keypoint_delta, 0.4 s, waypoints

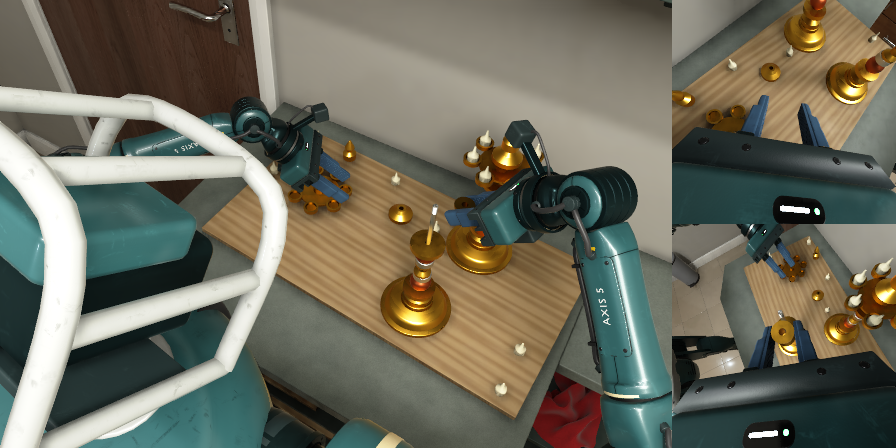R 173 617 522, -47 71 52, 74 0 67, 27. L 11 798 734, 71 70 -4, -6 0 -100, 42. Base. Camera 927, 0 78 63, 100 0 0

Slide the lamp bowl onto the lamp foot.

R499497500505498505487498490 L456550582503499509500499500 B500500500
